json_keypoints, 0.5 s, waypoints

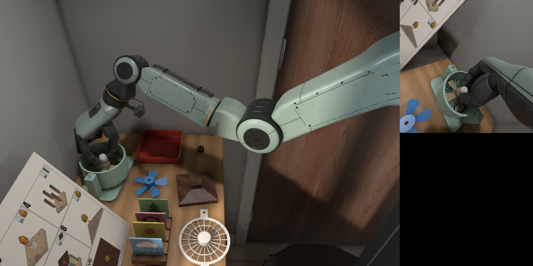R 764 -163 844, 0 0 -100, 91 41 0, 16, tips 20 37 148, 31 73 151, 8 71 150, -13 50 73. Base. Camera 468 411 1426, 3 -76 -65, -100 -4 0
{"arm": {"points": [763.6, -163.2, 963.8, 747.3, -170.8, 843.8, 780.1, -156.0, 843.8], "thumb": [19.6, 37.1, 148.1], "index": [30.6, 73.4, 150.7], "middle": [8.2, 70.9, 149.5], "ring": [-13.3, 49.6, 73.2]}, "base": [0.0, 0.0, 0.000]}

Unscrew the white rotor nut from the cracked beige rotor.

{"arm": {"points": [762.8, -163.3, 958.4, 745.8, -171.2, 838.4, 780.2, -155.7, 838.4], "thumb": [18.7, 36.1, 148.5], "index": [31.0, 74.3, 150.4], "middle": [8.2, 72.1, 149.7], "ring": [-13.3, 49.6, 73.1]}}
